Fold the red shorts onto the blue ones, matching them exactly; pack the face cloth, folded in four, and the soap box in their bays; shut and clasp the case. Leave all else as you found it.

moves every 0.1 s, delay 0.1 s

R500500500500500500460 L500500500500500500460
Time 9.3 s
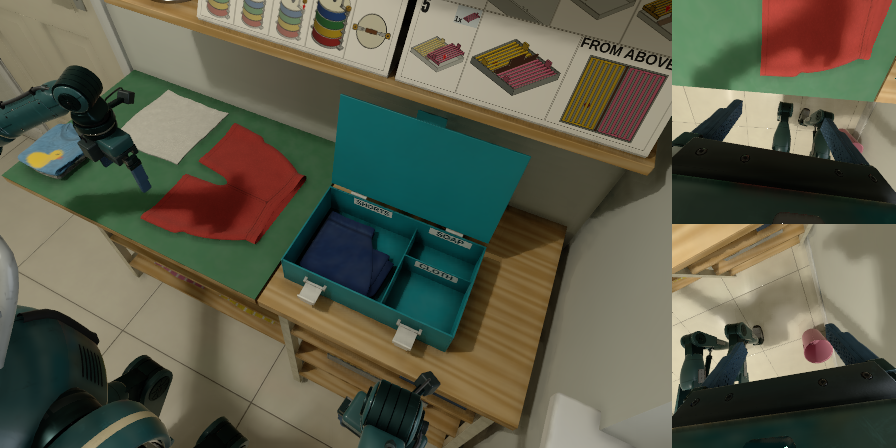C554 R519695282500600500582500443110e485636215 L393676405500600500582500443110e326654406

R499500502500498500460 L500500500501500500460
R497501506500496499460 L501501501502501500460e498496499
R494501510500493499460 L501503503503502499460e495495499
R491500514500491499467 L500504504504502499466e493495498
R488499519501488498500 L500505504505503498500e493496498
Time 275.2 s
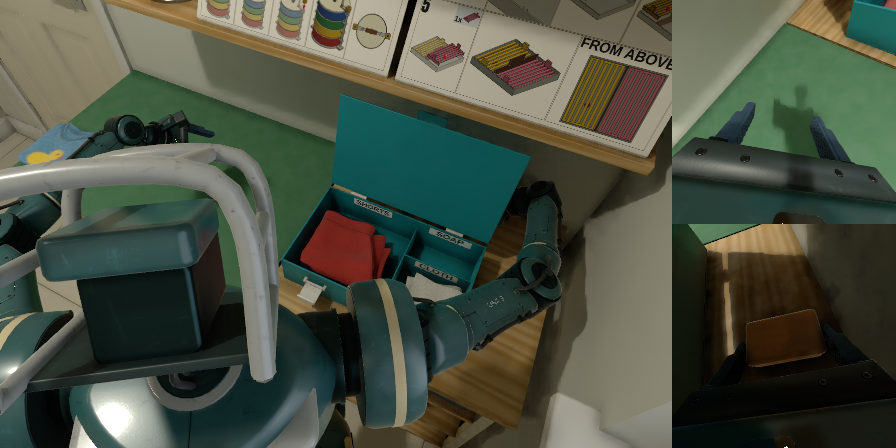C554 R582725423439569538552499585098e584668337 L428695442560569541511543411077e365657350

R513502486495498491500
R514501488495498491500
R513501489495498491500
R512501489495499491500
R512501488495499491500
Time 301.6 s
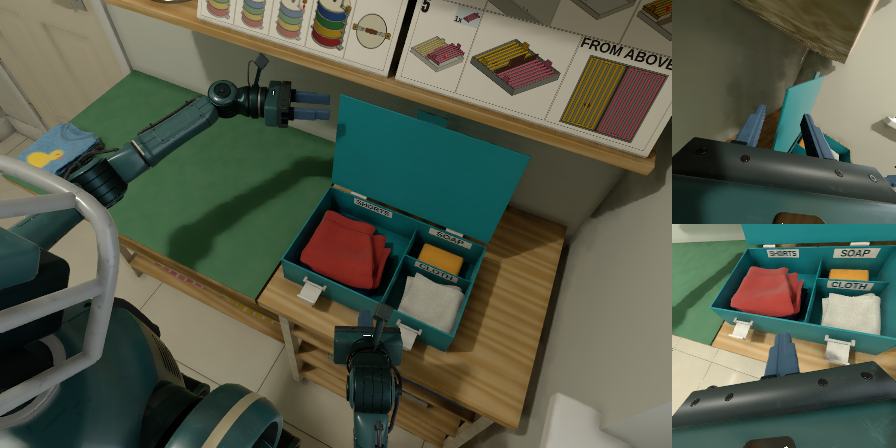C554 R516697338502562579600500498000e510698228 L500656437600508499501484401049e391660386

L514499502498498502500
L516500501498498502500
L516501499
L514501498499499500500
L510501498
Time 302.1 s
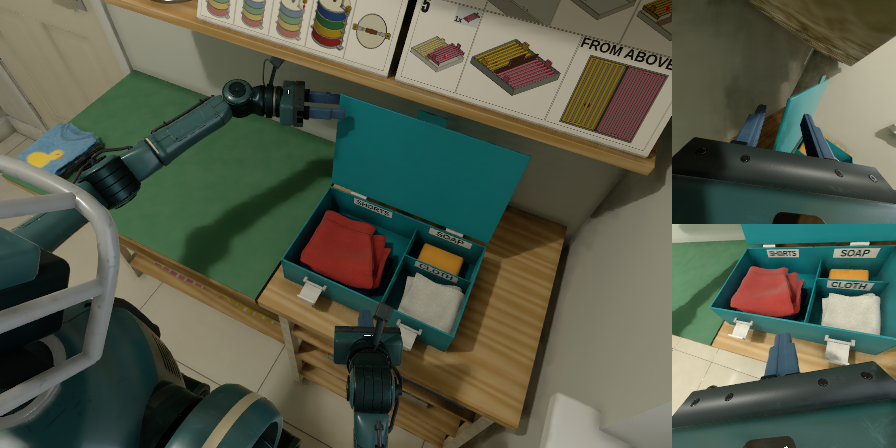C554 R516697338502562579600500498000e510698228 L508656437599510502504481402049e399657385

L506501499
L503500499
hold
hold
hold
L500500500500500500475
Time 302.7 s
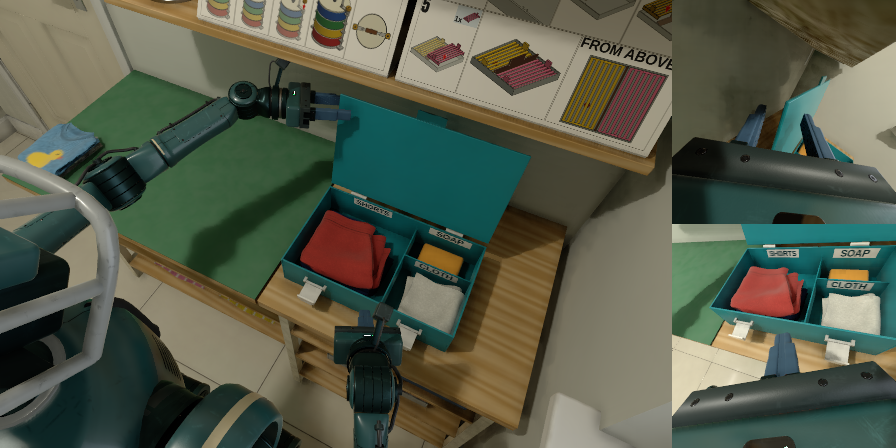C554 R516697338502562579600500498000e510698228 L510656437599510502504481402049e401657384

L499500499501501500500
L498500498502501499500
L498500497502501499500
L498500496502501499500
L497500495503502498500
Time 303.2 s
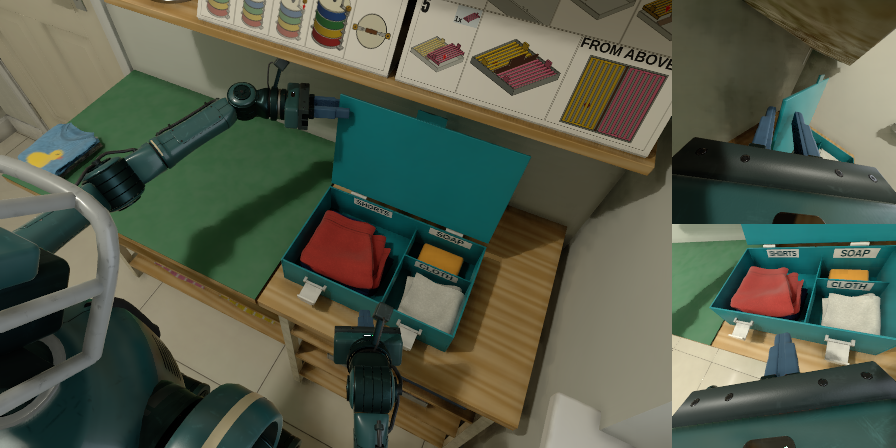C554 R516697338502562579600500498000e510698228 L509656436600509501502484401024e399658384

L497500494503502498500
L497500494503502498500
L497499494503502499500
L497500494503502499500
L498499494503501498500
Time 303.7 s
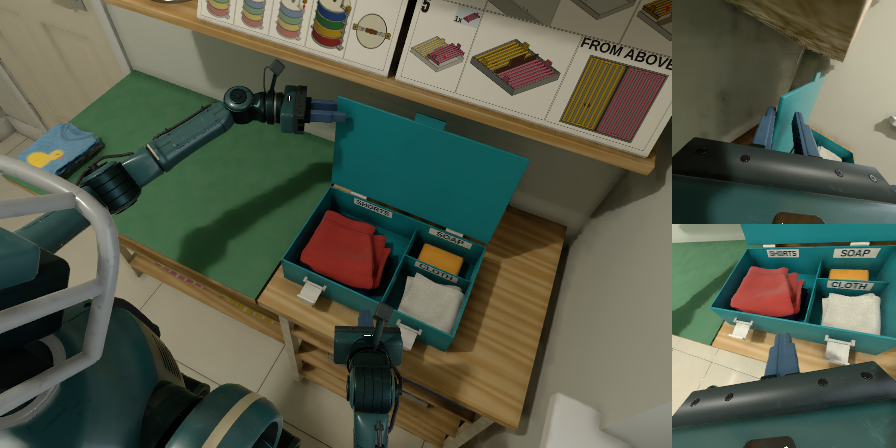C554 R516697338502562579600500498000e510698228 L507656433600506498498490401024e396661384

L498500494503501498500
L497500494503502498500e494502502
L497500494503502498500e494502502
L497499495503502498500e495503501
L498499494503502499500e497504500
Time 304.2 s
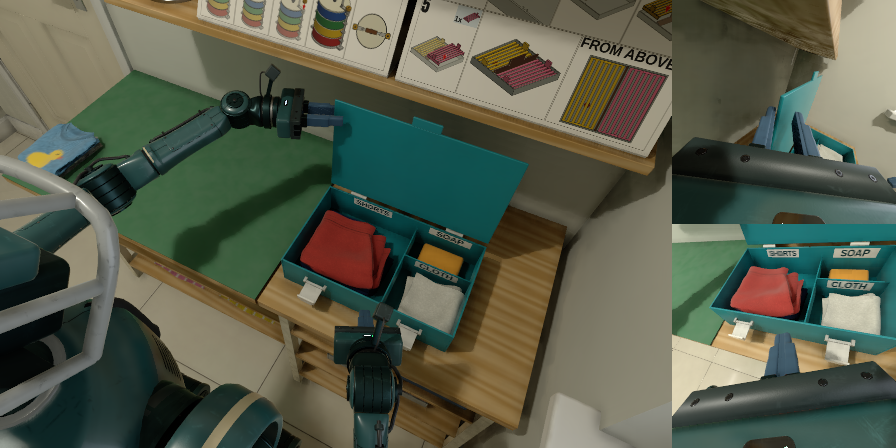C554 R516697338502562579600500498000e510699229 L506656430600502495495495400024e393663385

L498499495503502499500
L498499495502501498500
L497500496502501499500
L498501497502501499500
L499500498
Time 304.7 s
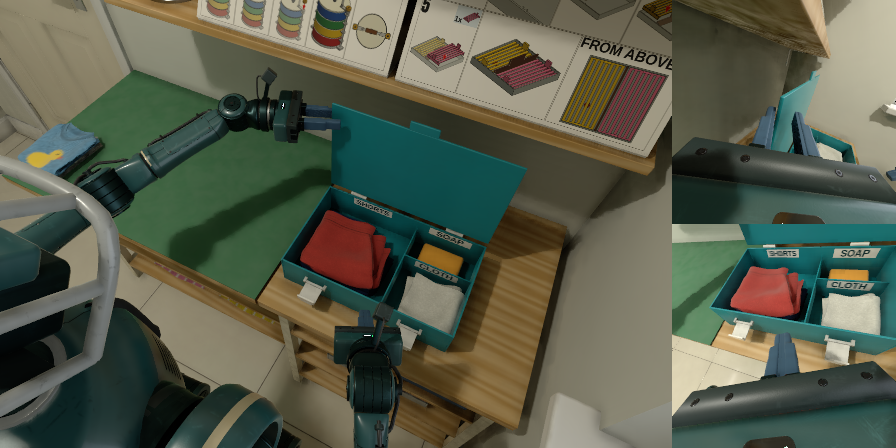C554 R516697338502562579600500498000e510699229 L505656427600501493493500400024e392666385

hold
hold
hold
L498500497501501500500
L497500494503502499500
L495500491505503498500
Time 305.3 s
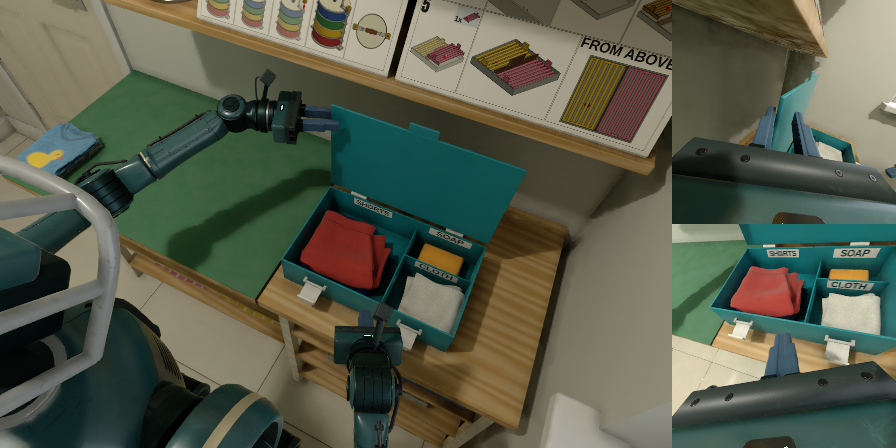C554 R516697338502562579600500498000e510699229 L504656426600500492492501400024e391666385

L494500488507503497500
L493500485509504496500
L491500483510505495500
L491502482510506496500
L490503481510506496500
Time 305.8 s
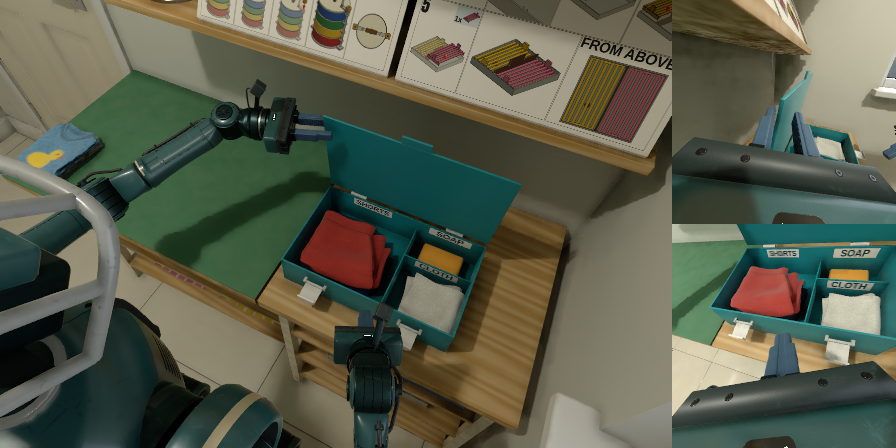C554 R516697338502562579600500498000e510699229 L500656419599496484485517403024e387671383

L490503481511505496500
L491504481511505496500e489509497
L491505481511505496500
L491507481511505496500
L491508483511504496500
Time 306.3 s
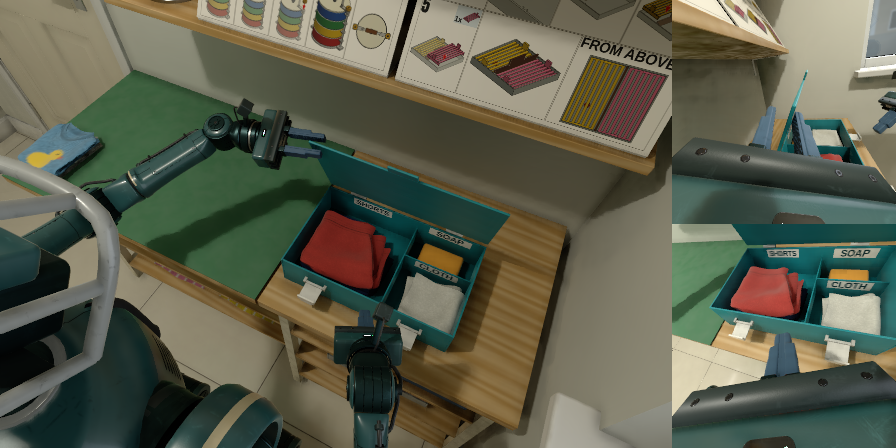C554 R516697338502562579600500498000e510699229 L495658409596493474478537410024e382677382

L491509483511504496500
L492509483511504497500
L493510483511504497500
L493511483511504497500
L493513484511504497500
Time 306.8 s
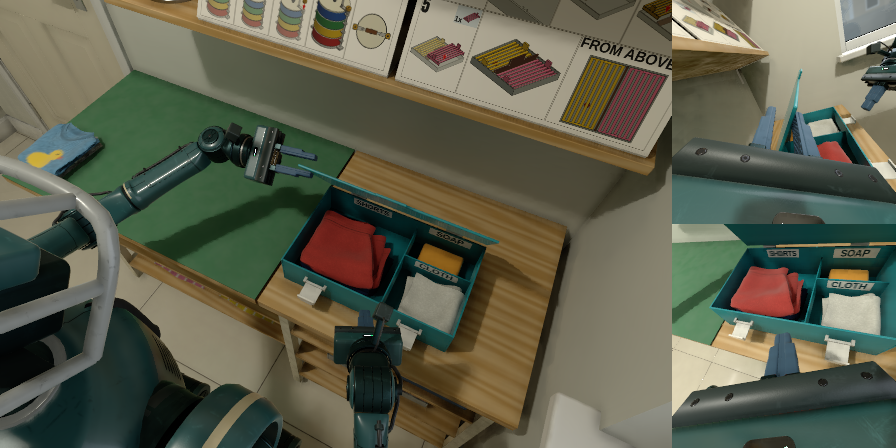C554 R516697338502562579600500498000e510699229 L491664399593494465475558422024e378684378

L493513485512504497500e493505497
L493513486512504498500
L493514487511503498500
L493515486511503498500
L492516487512503498500
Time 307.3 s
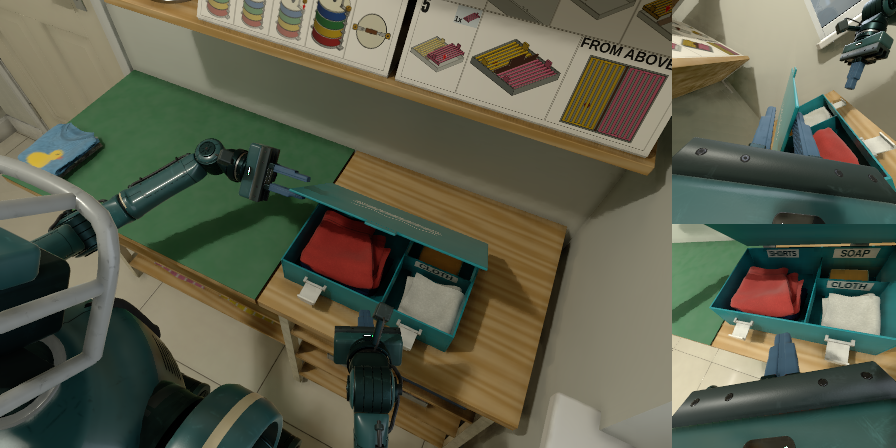C554 R516697338502562579600500498000e510698229 L487671391591498458473574438025e374687376

L492516488512503498500
L493516489512503498500
L494516489512503498500
L495517489512503498500
L495518490512502498500
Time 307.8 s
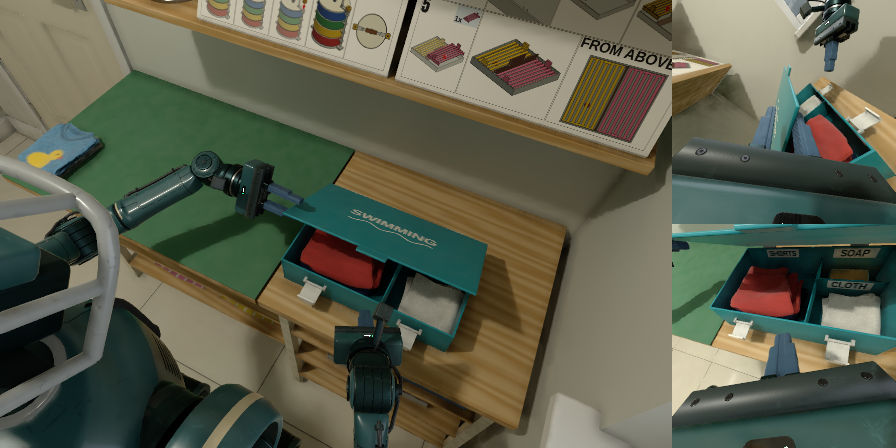C554 R516697338502562579600500498000e510698229 L484680385589505454473587458025e371690373

L495519490512502498500
L496519491512502497500e493504496
L497518493510501498500e494504496
L498515495508501498500e496504496
L498511496506501499500e498503496
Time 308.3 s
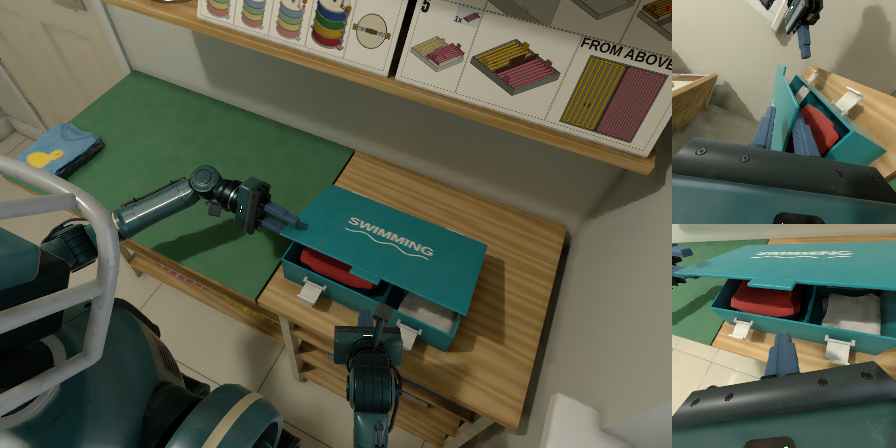C554 R516697338502562579600500498000e510698229 L482689381588511453476594477025e368693371

L498508497505501499500e498502497
L499504499
hold
hold
hold
R499500502
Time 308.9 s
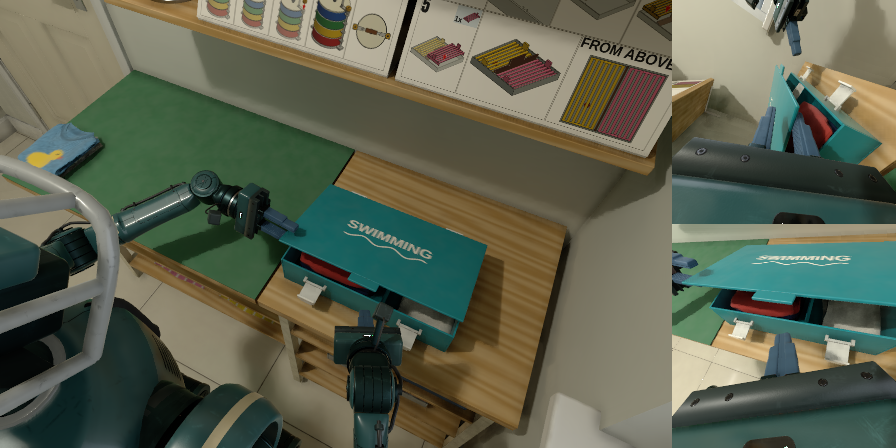C554 R516697338502562579600500498000e510698228 L481692380587512453477595481025e368694370

R499500504501501500500
R499500507503502500500
R498500510504502499500
R498500513504503499500
R499500515505503500500
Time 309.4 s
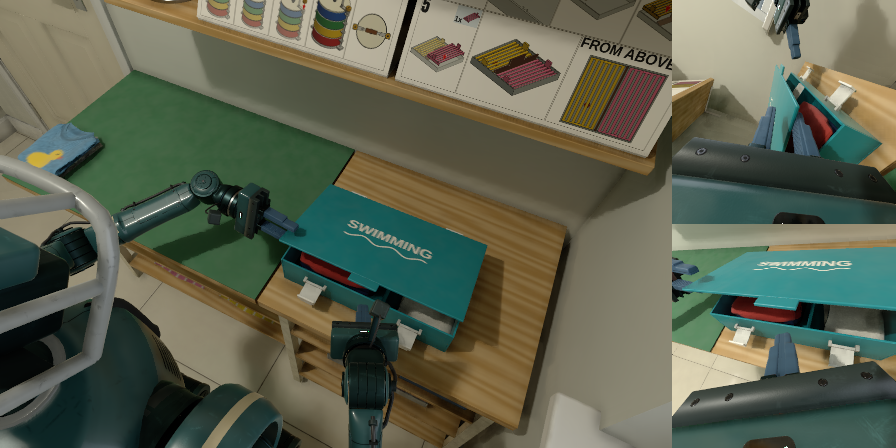C554 R515697342505558582600499494000e508701232 L481692380587512453477595481025e368694370

R500500517505503500500
R501500516504503500500
R502498515504503500500
R503498512503502500500
R503498508502501499500
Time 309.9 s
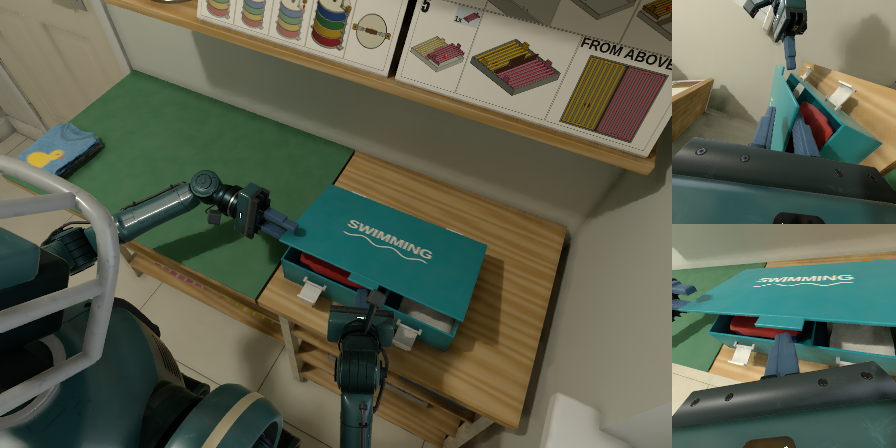C554 R516696350509551585599500489000e505706239 L481692380587512453477595481025e368694370

R502499505502501499500
R501499503
hold
hold
hold
L500502499
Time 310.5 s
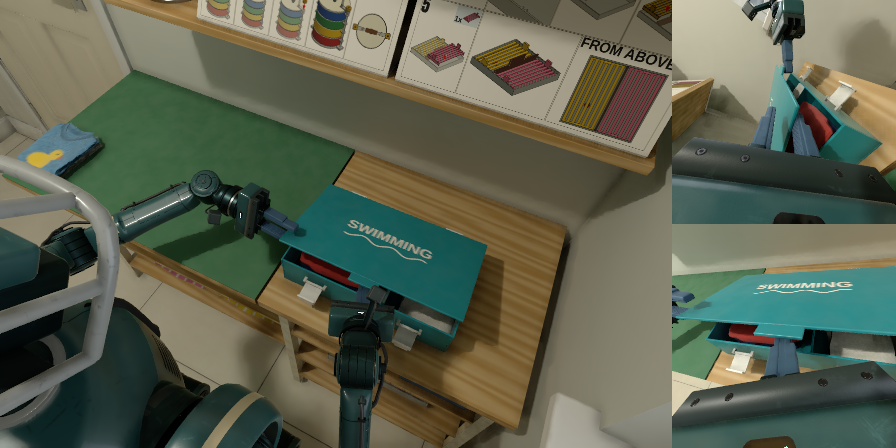C554 R517696352510550586599499488000e505706240 L481692380587512453477595481025e368694370

L499504499
L497505500501499500500
L494504502
L490503504500500500500
L487501506
